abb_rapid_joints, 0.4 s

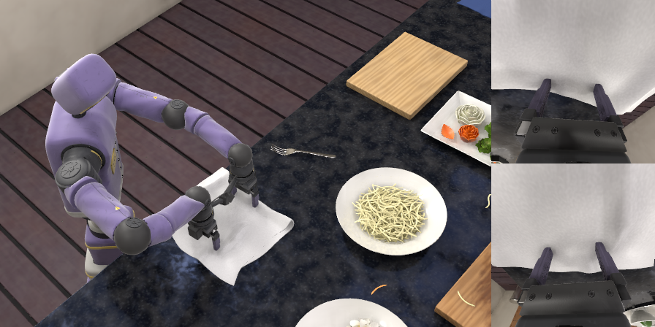R joints 105 56 -119 114 -93 69 6, 328 -191 14, 0 0 -100, 77 -63 0, 68. L joints 84 -12 -89 34 83 -84 -83, 437 -54 14, 0 0 -100, -78 63 0, 67. Torso joints 396. Camera 503 -1168 1440, -3 66 -75, 100 -3 -6
T_ROB_R: MoveAbsJ [104.7,55.7,-119.3,113.9,-92.8,69.1,6.4], vmax, fine, tool0;
T_ROB_R: g_MoveTo 67.9;
T_ROB_L: MoveAbsJ [84.5,-11.7,-89.2,34.0,82.8,-83.8,-83.1], vmax, fine, tool0;
T_ROB_L: g_MoveTo 67.0;
Set_torso [396.2];

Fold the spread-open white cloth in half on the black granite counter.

T_ROB_R: MoveAbsJ [104.5,55.6,-119.3,115.4,-93.5,69.0,8.1], vmax, fine, tool0;
T_ROB_R: g_MoveTo 48.1;
T_ROB_L: MoveAbsJ [84.0,-7.4,-89.5,42.4,82.2,-83.9,-78.9], vmax, fine, tool0;
T_ROB_L: g_MoveTo 50.2;
